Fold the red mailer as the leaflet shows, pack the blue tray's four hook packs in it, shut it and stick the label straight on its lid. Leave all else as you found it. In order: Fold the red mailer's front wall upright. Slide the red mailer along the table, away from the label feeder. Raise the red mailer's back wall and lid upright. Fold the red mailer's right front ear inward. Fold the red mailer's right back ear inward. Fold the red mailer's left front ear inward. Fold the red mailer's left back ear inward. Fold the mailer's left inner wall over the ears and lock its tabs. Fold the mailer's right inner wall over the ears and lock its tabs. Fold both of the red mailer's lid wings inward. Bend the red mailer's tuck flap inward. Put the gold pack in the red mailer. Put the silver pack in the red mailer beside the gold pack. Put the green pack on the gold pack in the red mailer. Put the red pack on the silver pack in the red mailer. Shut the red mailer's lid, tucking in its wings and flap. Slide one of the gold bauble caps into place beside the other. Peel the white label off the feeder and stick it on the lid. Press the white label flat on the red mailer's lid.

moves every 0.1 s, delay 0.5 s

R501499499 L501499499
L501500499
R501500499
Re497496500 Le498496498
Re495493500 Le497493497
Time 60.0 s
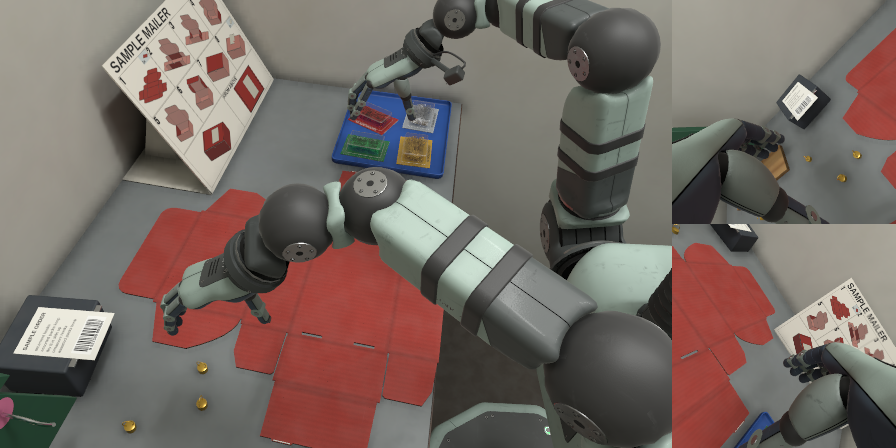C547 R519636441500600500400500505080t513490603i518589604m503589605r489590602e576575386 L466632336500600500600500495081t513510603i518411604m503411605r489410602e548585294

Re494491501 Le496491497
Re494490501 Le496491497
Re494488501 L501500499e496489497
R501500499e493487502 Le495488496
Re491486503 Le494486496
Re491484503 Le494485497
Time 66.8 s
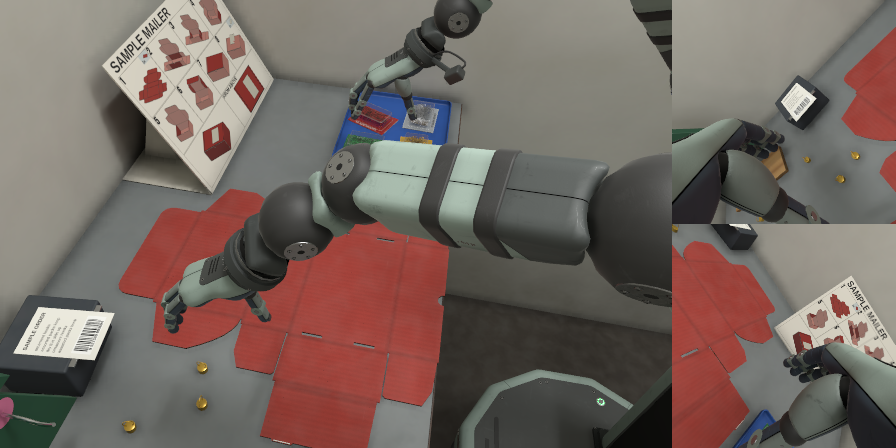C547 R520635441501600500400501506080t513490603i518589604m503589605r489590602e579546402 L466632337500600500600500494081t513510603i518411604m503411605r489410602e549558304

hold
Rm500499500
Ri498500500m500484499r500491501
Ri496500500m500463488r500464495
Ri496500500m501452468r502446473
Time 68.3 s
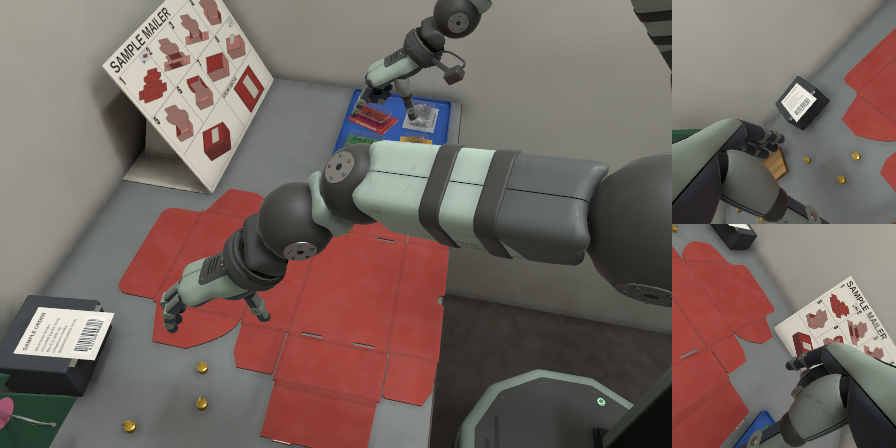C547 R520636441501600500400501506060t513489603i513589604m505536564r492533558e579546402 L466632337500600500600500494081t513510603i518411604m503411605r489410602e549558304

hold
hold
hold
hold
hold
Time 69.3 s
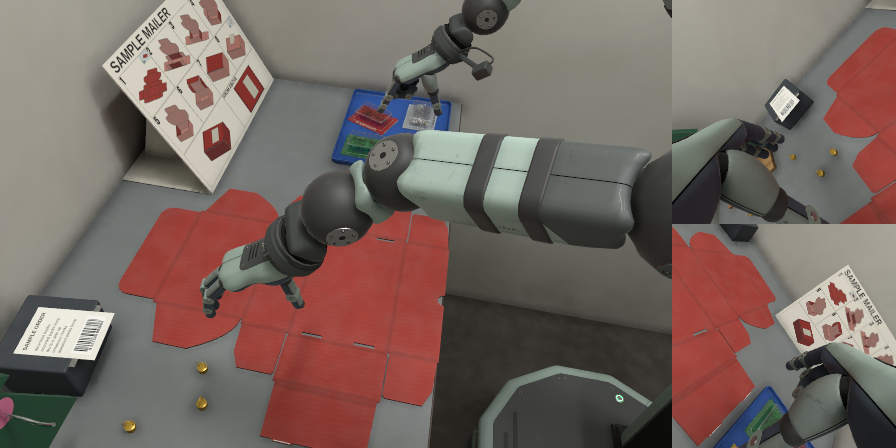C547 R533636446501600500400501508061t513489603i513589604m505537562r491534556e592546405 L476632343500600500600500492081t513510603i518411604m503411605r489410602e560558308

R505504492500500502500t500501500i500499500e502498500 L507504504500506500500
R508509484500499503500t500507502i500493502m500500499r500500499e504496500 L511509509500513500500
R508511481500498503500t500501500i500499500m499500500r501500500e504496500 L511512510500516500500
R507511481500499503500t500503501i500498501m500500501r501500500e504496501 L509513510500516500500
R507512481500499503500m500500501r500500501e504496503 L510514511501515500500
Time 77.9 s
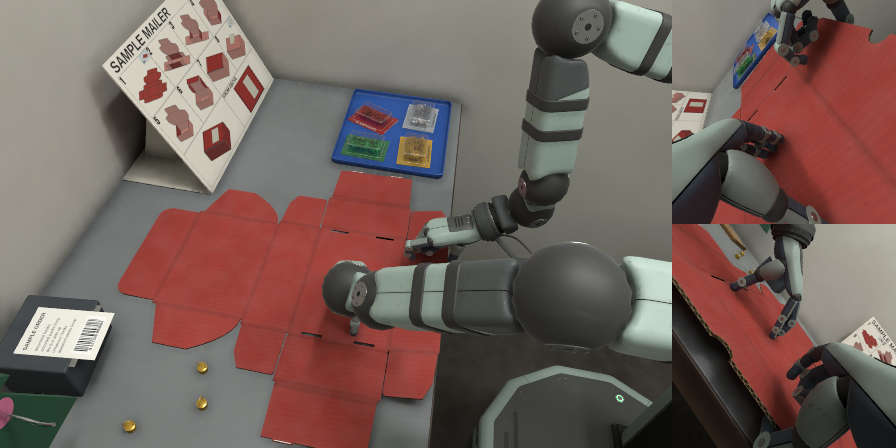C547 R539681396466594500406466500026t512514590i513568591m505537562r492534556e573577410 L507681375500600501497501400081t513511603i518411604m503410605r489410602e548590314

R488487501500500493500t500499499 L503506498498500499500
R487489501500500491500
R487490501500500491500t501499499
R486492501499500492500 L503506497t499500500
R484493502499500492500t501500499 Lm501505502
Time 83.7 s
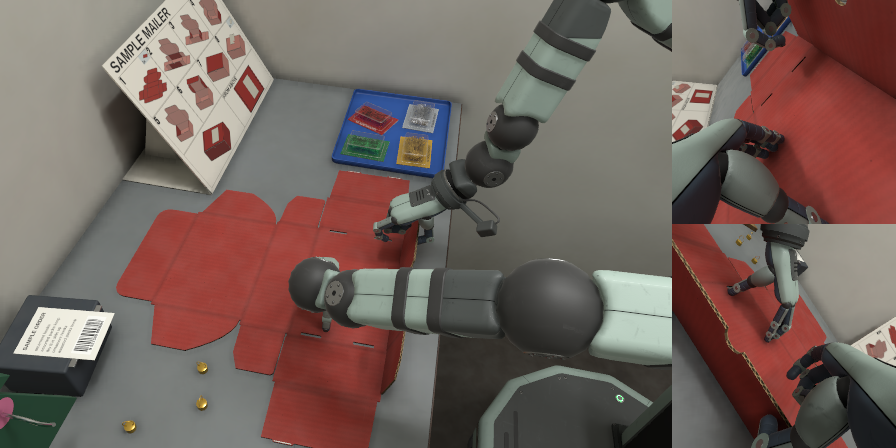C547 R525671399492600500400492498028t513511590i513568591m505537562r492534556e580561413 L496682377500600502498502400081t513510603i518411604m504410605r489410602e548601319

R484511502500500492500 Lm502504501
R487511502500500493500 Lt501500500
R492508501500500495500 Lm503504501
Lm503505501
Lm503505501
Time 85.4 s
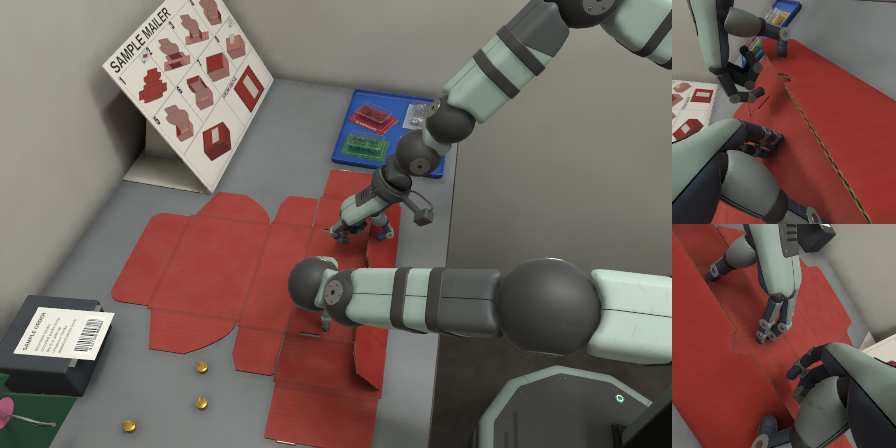C547 R514673401508600500400508498028t512512591i513568591m505537562r492534556e578566414 L496682377500600502498502400081t513511603i518411604m504410605r489410602e548601319

R510501499 Lm501507501
Rt500499500
hold
L503504498
hold
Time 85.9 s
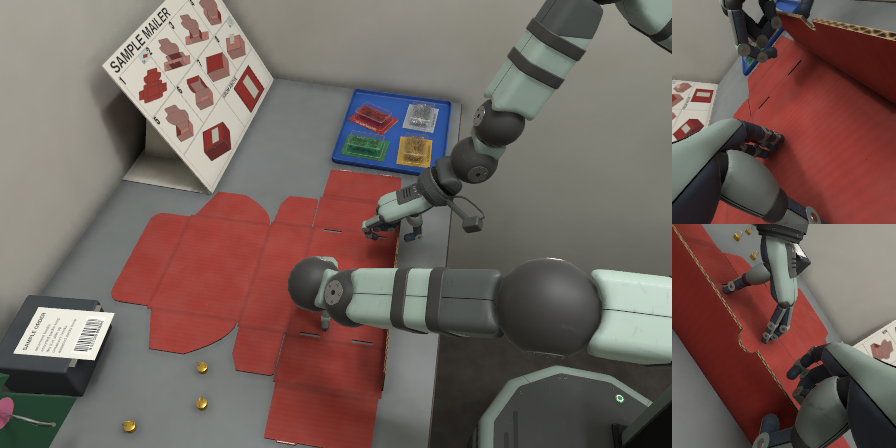C547 R525671399491600500400491498027t513512590i513568591m505537562r492534556e580561413 L496682377500600502498502400081t512511603i518411604m504410605r489410602e548601319

Lm500506502
R499499500500501500500
R490498502500506498500 L503506498
R481498504500510497500 L503507498
R479499503499507495500 L504508498
R480501502499502493500
R481503503500500492500 Lt501500500
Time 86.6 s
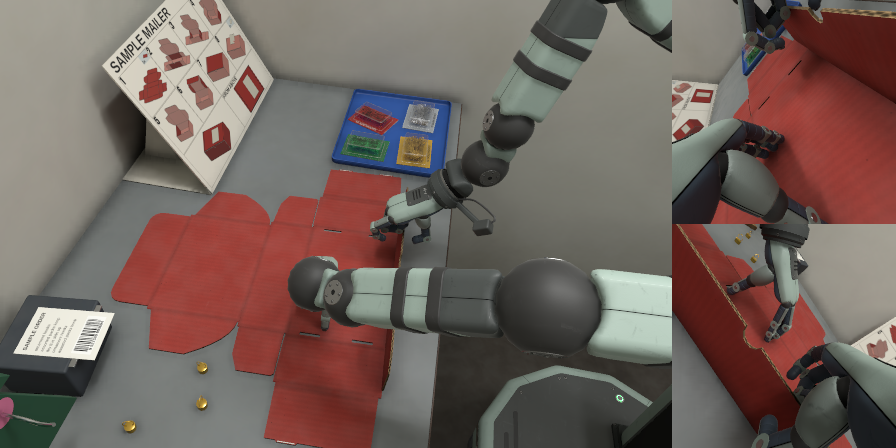C547 R526671399489599500401489498028t513511590i513568591m505537562r492534556e580561413 L496682377500600502498502400081t512511603i518411604m504410605r489410602e548601319

R481505504500500491500
R482507503499500491500 Lt501499500
R482508503499500492500
R483510502499500492500 Lm500506501
R486511502500500493500
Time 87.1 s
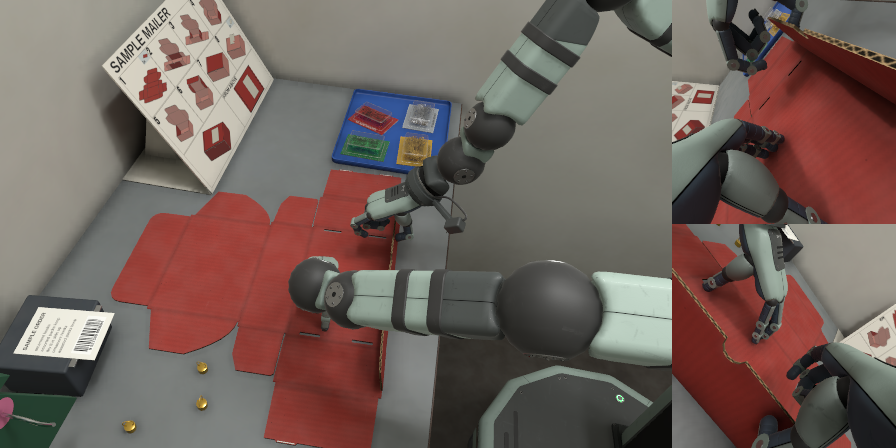C547 R517671401499600500400499508028t513511590i513568591m505537562r492534556e578564412 L496682377499600503498503400081t512511603i518411604m504411605r489410602e548602319

R491508502500500496500
Rt500503500
Lm501504502
Lt500499500
Rt499505499
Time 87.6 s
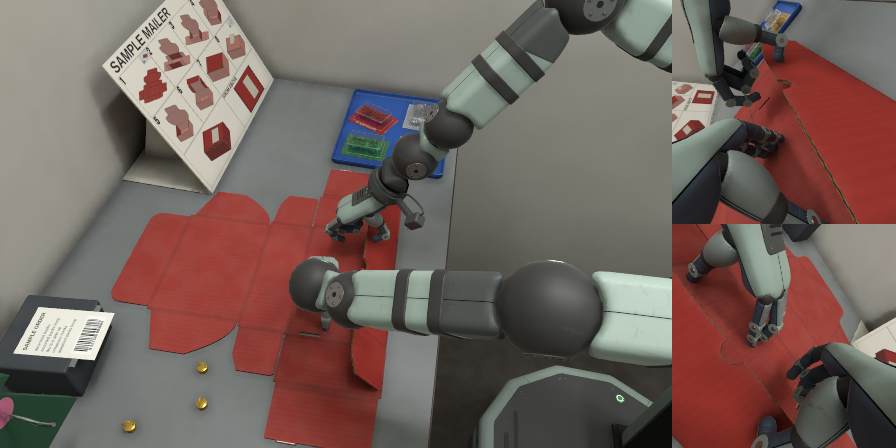C547 R509675402515599498402515508030t513509591i513568591m505537562r492534556e574574412 L496682377499600503498503400081t513511603i518411604m503411605r489410602e548602319

hold
Rt499506498 Lt501499500m502504501
Lt501498501
Rt499505498 Lt501497501
L503507498t501496501
hold
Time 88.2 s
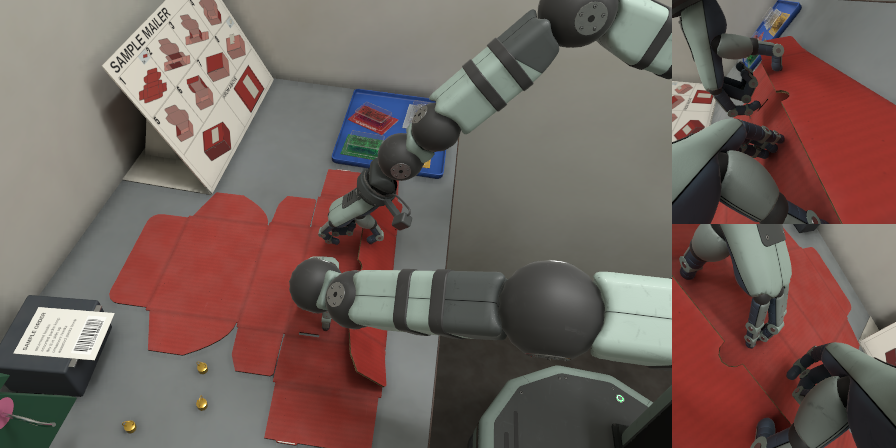C547 R507676402518598499402518508031t513509591i513568591m505537562r492534556e573575412 L496682377499600503498502400081t513510603i518411604m503411605r489410602e548602319

Lm502504502
Lt500498500
Rt500503499
hold
hold
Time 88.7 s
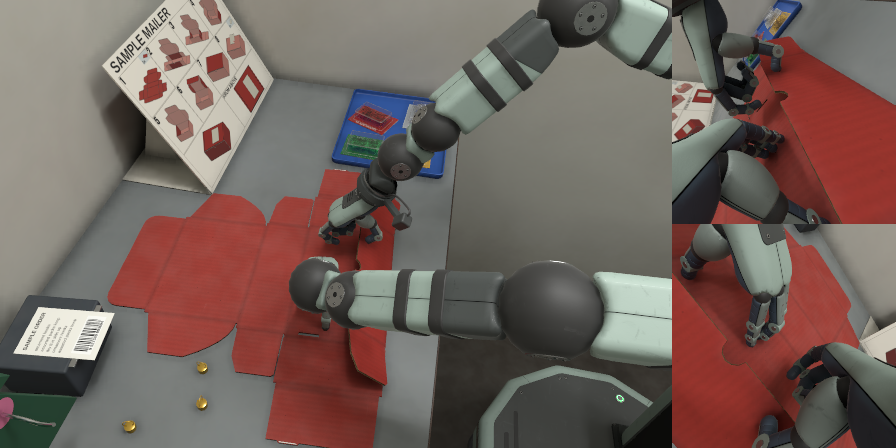C547 R507676402518598498402518508028t513512590i513568591m505537562r492534556e573575412 L496682377499600502498502400081t513508603i518411604m503410605r489410602e548602319

Lm502505501
hold
hold
Rt501502500
hold
Lm503505502
hold
hold
Rt500502499
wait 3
Lt499499500
hold
Lm502505501
Rt500502500
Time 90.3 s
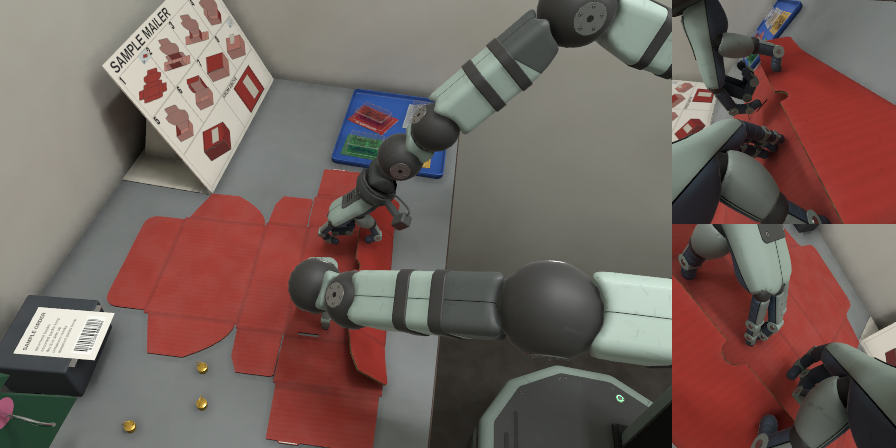C547 R507676402518598499402518508028t513511591i513568591m505537562r492534556e573575412 L496682377499600502499502400081t513507603i518411604m504410605r489410602e548602319

hold
hold
Lm502504501
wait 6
Lm501505502
Rt499503499
hold
hold
Rt500502499
hold
hold
hold
hold
Lm502504501
hold
hold
hold
hold
R505495499500499505500 Lt500499500
R511488497500498509500
R517486496500498511500
R521488496501499512500
R522492498501500512500t501499500
R521494499500500510500t500498501
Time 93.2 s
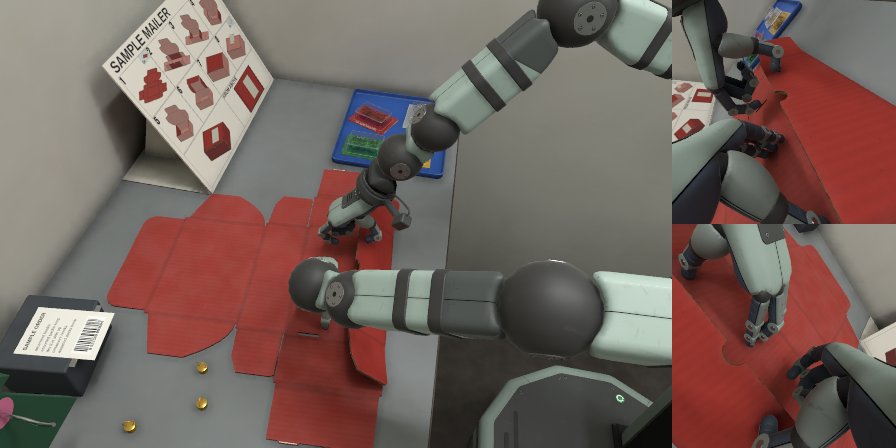C547 R507676402517599499402517508028t513511590i513568591m505537562r492534556e574573413 L496682377499600502499502400081t513507603i518411604m503410605r489410602e548602319

R518490499500498506500 L504502499
R513484499500495501500 L504496499
R506478502500491496500 L504491499t499502501
R501474505500489493500 L503487500t500503501m500501501
R500482504500492495500 L502490500t500503500m499498499
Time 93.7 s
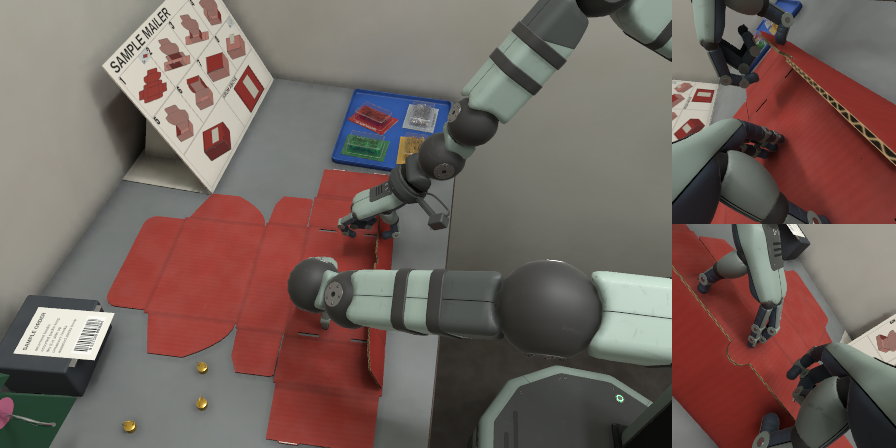C547 R516670401496600500400496506027t513513590i513568591m505537562r492534556e579563413 L496682377499600502498502400081t514507603i518411604m504410605r489410602e548602319

Lm498497499
R501500500 L501499499t500501500m499497499
R501500499
hold
Li499500500m500505500r500501500
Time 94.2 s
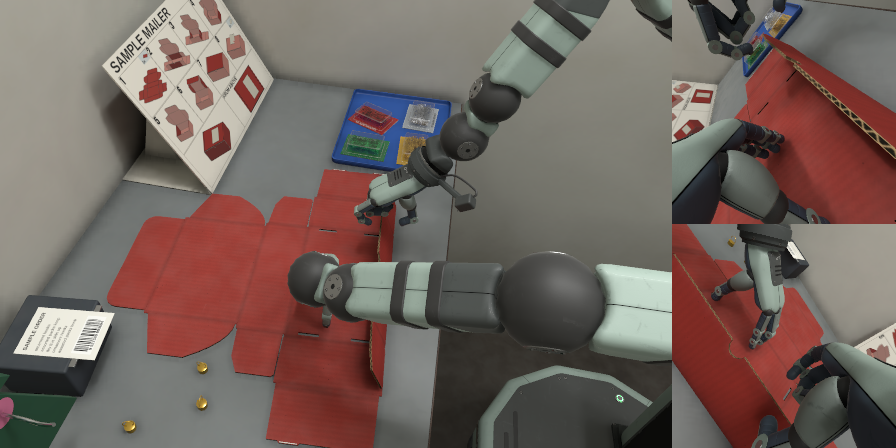C547 R520660402499600500400499493028t513511591i513568591m505537562r492534556e585554417 L497678377500600500498500400081t513509604i518411604m505414606r489410602e548597319

Li498500500m500525496r500517501
Li496500500m501546479r501544490
Li496500500m501545465r502554465
Lm501528462r502539456
Lm500510477
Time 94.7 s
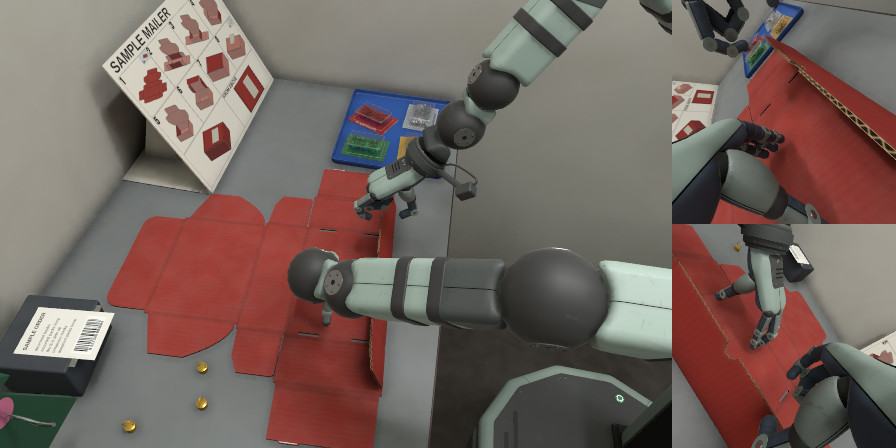C547 R520659402500600500400500492028t513511591i513568591m505537562r492534556e585554417 L497678377500600500498500400081t513511603i518411604m504411605r489410602e548597319

Lm501502490
Lm500501496r500501495
Lr500499496
Lr500499497
Ri500500501
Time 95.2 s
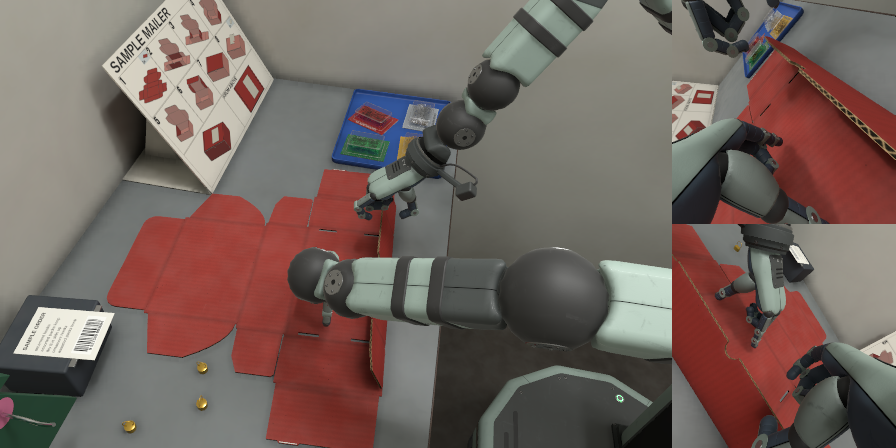C547 R520659402500600500400500492028t513511591i513568591m505537562r492534556e585554417 L497678377500600500498500400061t513511603i513412604m505463566r491467562e548597319

Rt501497504i500504506m500500507r500499502
Rt502491511i501512512m499508525r500498516
Rt501483513i502518512m498531540r498516539
Rt499483508i504516506m498551535r497544545
Rt500487502i504507502m499540520r497557530
Rt499494499i503502499m500525503r499544510
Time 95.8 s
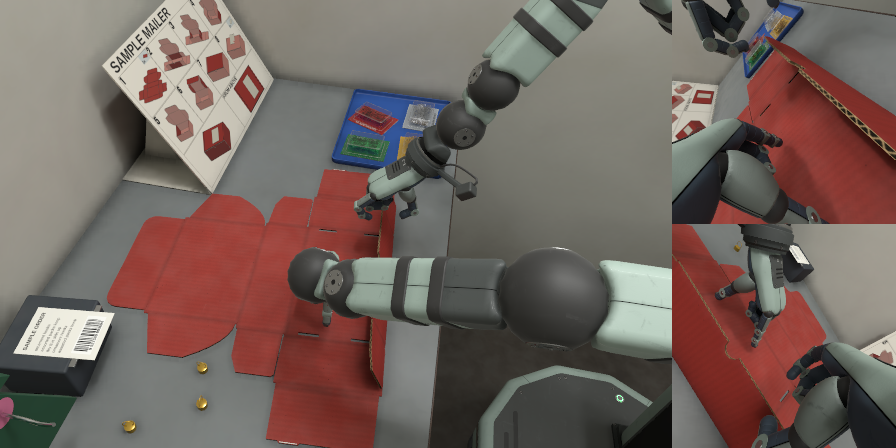C547 R520660402500600500400500492028t513511591i513568592m505537562r492534556e585554417 L497678377500600500498500400060t513511603i513412604m505464563r492466556e548597319

Rm500511499
Rt499498500i501502499r501507498
hold
Rm500502500
Rr500501500
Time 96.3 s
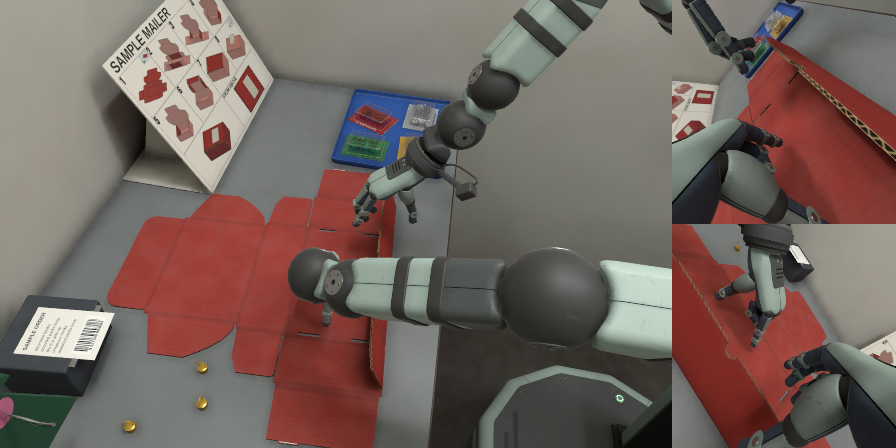C547 R520660402500600500400500492080t514492604i517587605m503581606r489577604e585554417 L497678377500600500498500400060t513511603i513412604m505464562r492466556e548597319

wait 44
R504504500500504500500 L508502500
R507508500500509500500 L514504500
R509509500500510500500 L516505499500501500500
R509509499501509500500 L515505500
R508510499501507500500 L510505500500501500500
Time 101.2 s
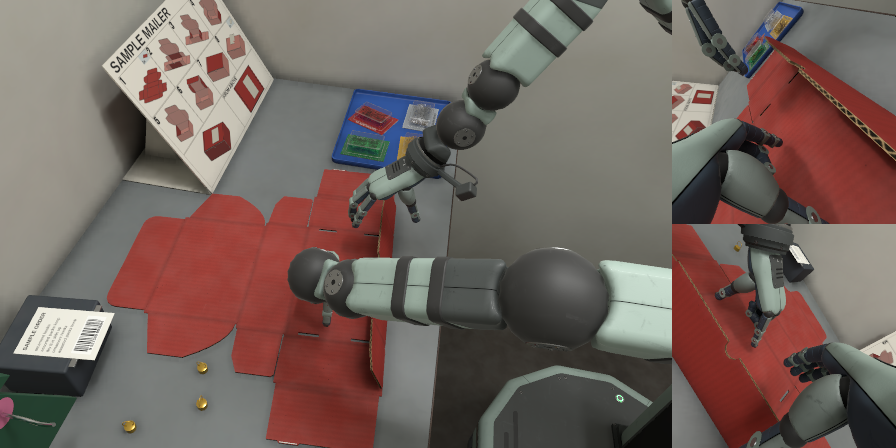C547 R520660402500600500400500492080t513489603i518589604m503590605r490590602e585554417 L497678377500600500498500400060t513511603i513412604m505464562r492466556e548597319

R506511499500505500500 L504505500
R505512499500504500500 L501506500
R505511498500503500500 L501506500
R504506498
R502502500500501500500
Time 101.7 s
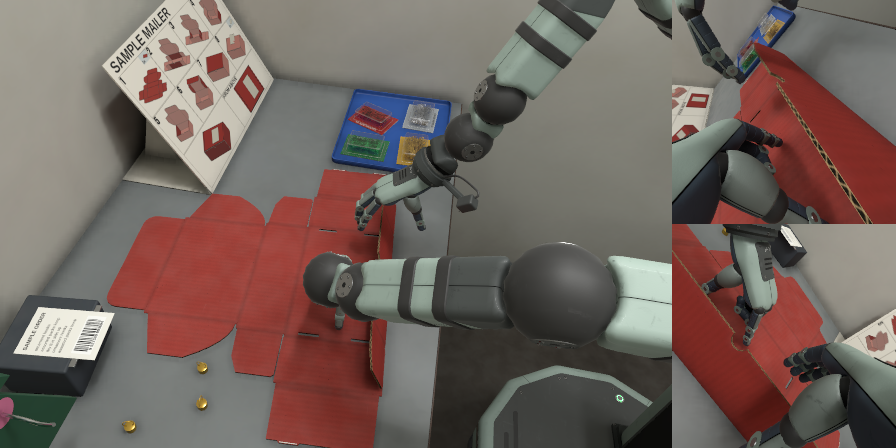C547 R524664401500600500400500506080t513489603i518589604m503590605r490590602e583556413 L503681377500600500497500400060t513511603i513412604m505464562r492466556e548594317

Li500498499
R500500500 Lt500499500
hold
Lt500498501i500497499
Lt499498501
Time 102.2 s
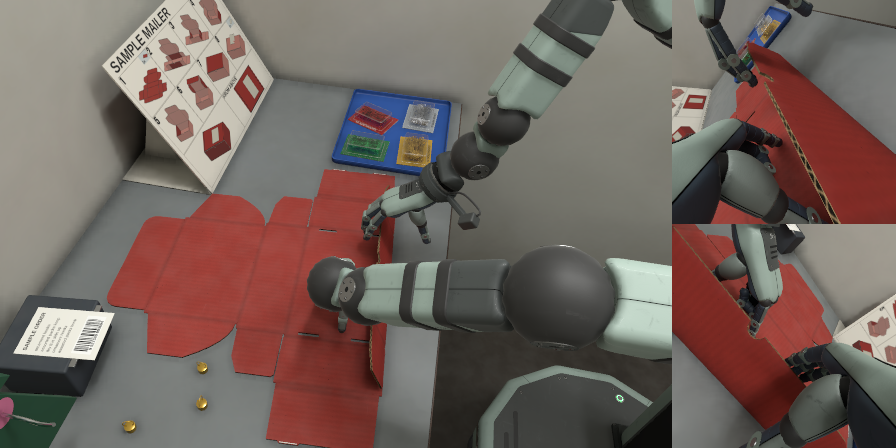C547 R526669401500600500401500512080t513489603i518589604m503590605r490590602e581559411 L503682377500600500497500400061t513511603i513412604m505464562r492466556e548595318

Lt499497501
R506499500
R512499499
R515500499
R516500498
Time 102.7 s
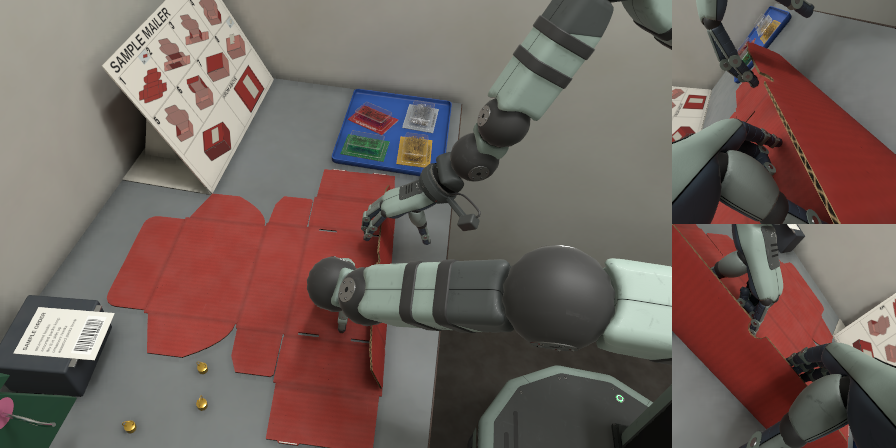C547 R526669401500600500401500512080t513489603i518589604m503590605r490590602e581559411 L503682377500600501497501400062t513512603i513411604m505464562r492466556e548595318

R515500498 L501503500
R515500498
R515500498 Li499500500
R516501498 Lt499497501
R516501498
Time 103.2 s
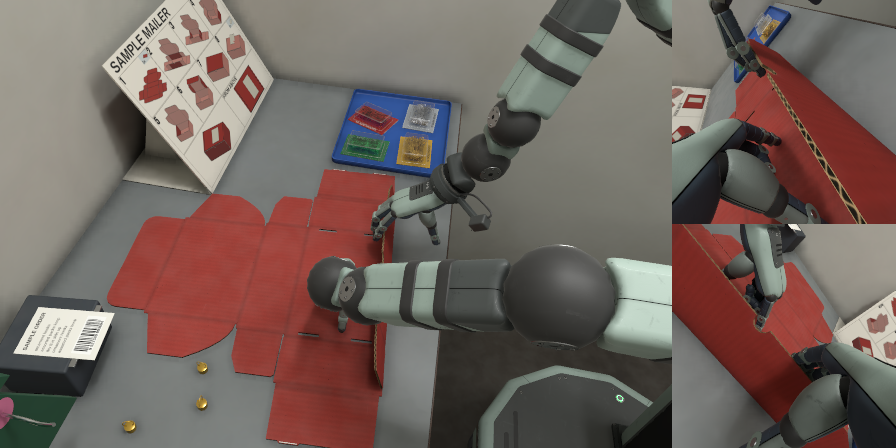C547 R531669400500600500401500512080t513489603i518590604m503590605r490590602e582557410 L503682377500600500497500400061t513511603i513410603m505464562r492466556e548595318

R515500499i499498500
R510499499
Ri499497501
Ri500495502m500498501
Ri500493502 Li500501500
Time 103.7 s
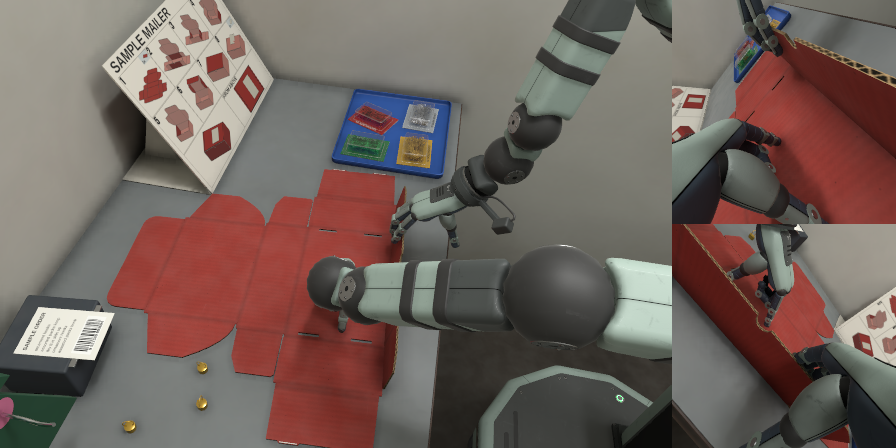C547 R539669399500600500401500512080t513489603i518590603m503590605r490590602e584556409 L503682377500600500497500400062t513511603i512410603m505464562r492466556e548595318

Ri500492502
Ri500492502 Lt499496501
Ri500492502
Ri500492502m500501499 Li500501501
hold
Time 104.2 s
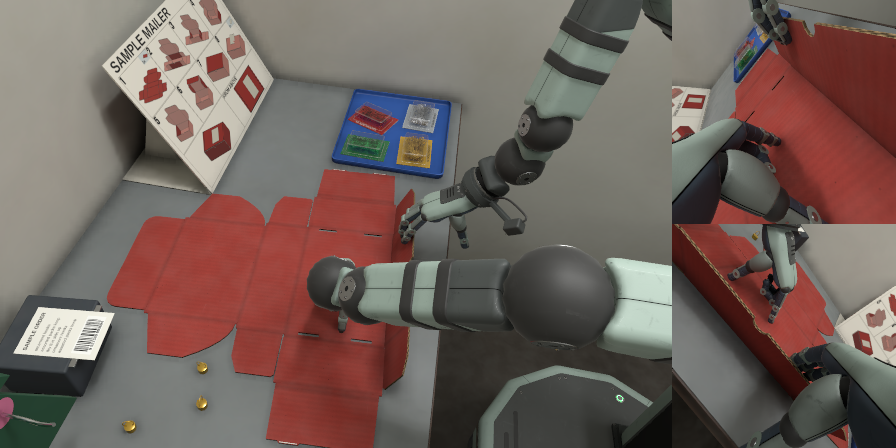C547 R542669399500600500401500512080t513489603i517588604m503590605r490590602e584555408 L503682377500600500497500400062t513511603i512410604m505464562r492466556e548595318

Ri500494501
hold
Ri500495501 Lt500495502
Ri500495501 Li501502501
hold
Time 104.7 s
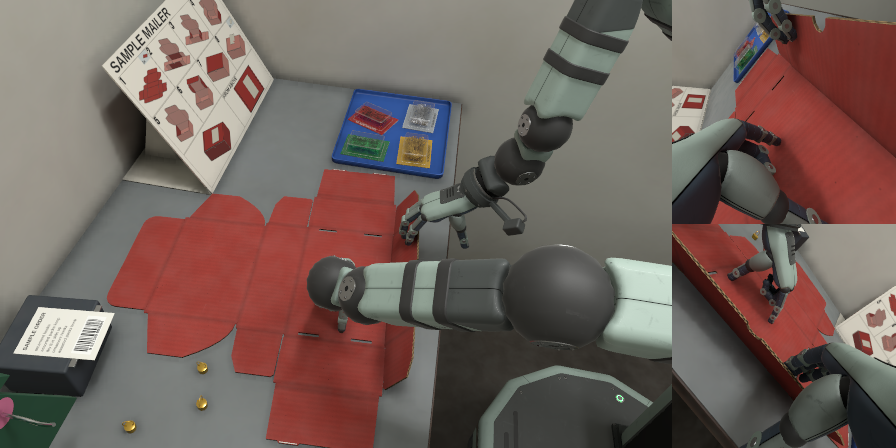C547 R542669399500600500401500512080t513489603i517581606m503589605r490590602e584555408 L503682377500600500497500400062t513511603i513410603m505464562r492466556e548595318

Ri500497500 Lt499495501
hold
R499500501
R493499502 Li500502500
R488499502
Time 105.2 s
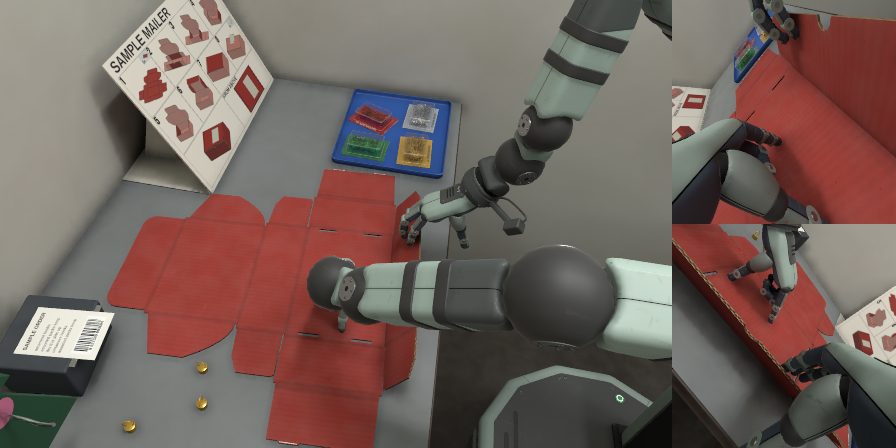C547 R542669399500600500401500512080t513489603i517579607m503590605r490590602e584555408 L503682377500600500497500400061t513511603i513411604m505464562r492466556e548595318

R485499502
R485499502
R485498502i500508499
R486499502i500511498 Lt499494502
R485499502i500511498
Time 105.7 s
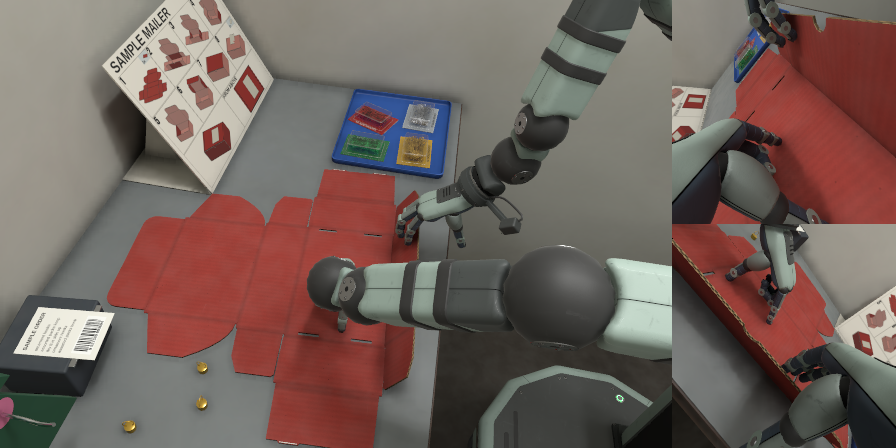C547 R539669399500600500401500512080t513489603i517577606m503590605r490590602e584555409 L503682377500600500497500400061t513511603i513411603m505464562r492466556e548595318

R486498502 Lt499494501i499504501
R492498501 Li499506502
Lt499494501i500508502
Li500509503
Lt499496500i500509502
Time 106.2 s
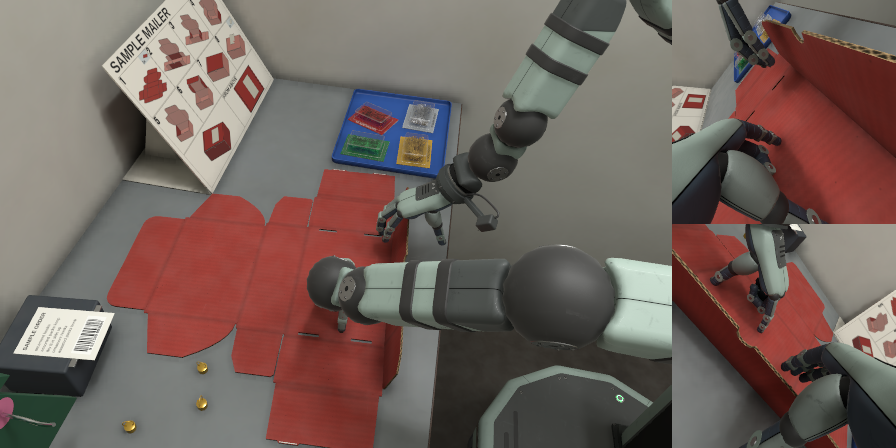C547 R530669400501600500401501512080t513489603i517587605m503590605r490590602e582557410 L503682377500600500497500400061t513511603i513411603m505464562r492466556e548595318

Li500510503
Li500510502
Li501510502
Lt500498500i501510502
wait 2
Lt501498500i501509502
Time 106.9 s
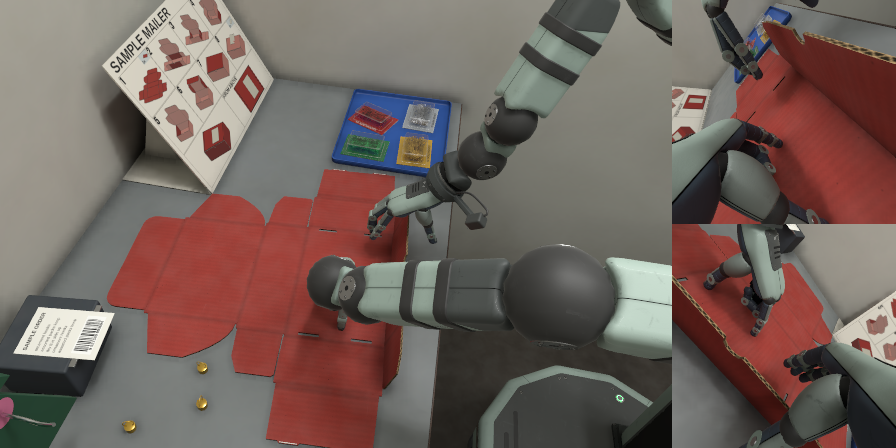C547 R528668400500600500401500512080t513489603i517589604m503590605r490590602e582558411 L503682377500600501496501400056t512508603i512415605m505464562r492466556e548595318

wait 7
Lt502499501
hold
hold
hold
hold
hold
Lt502499500
hold
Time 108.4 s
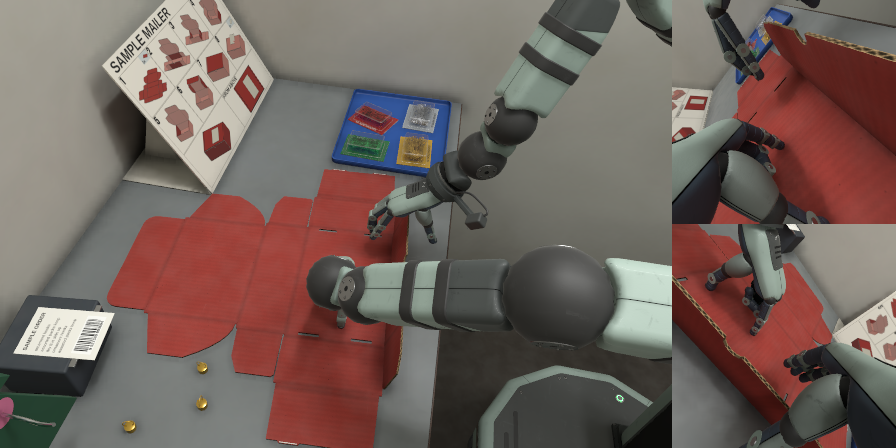C547 R528668401500600500401500512080t513489603i517589604m503590605r490590602e582558411 L503682378500600501496501400055t513507603i513417606m505464562r492466556e548595318

hold
Lt502499500
hold
hold
hold
Li500507501
hold
hold
hold
hold
Li501508501
hold
Li501508502
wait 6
Li500507501
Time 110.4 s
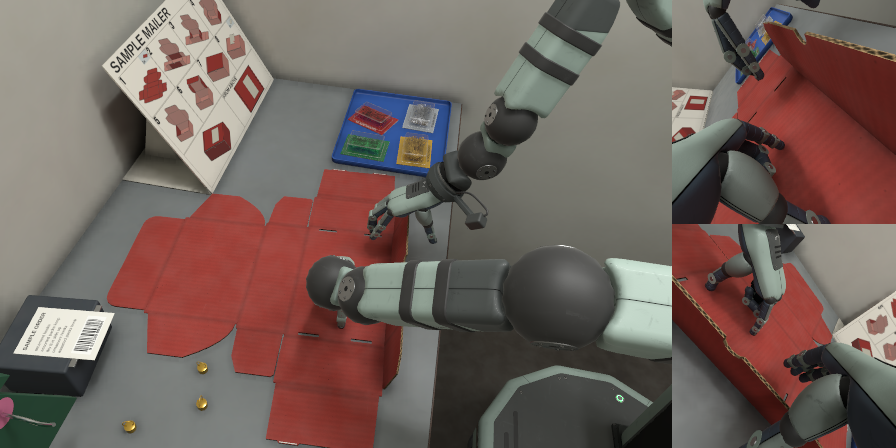C547 R528668400500600500401500512080t513489603i517589604m503590605r490590602e582558411 L503682378500600501496501400054t513507603i513417606m505464562r492466556e548595318

Li500506501
hold
hold
hold
hold
hold
hold
hold
Li500505501
hold
hold
hold
Lt503500500
hold
hold
hold
hold
hold
Li501505501
hold
hold
hold
hold
hold
Li500505501
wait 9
R493500502500500504500
R485499504501500508500
R482500506501500509500
R482500506501500509500
R484498505
R486495503
R485495502500500499500
R484496501500500498500t500501500 Li500506501
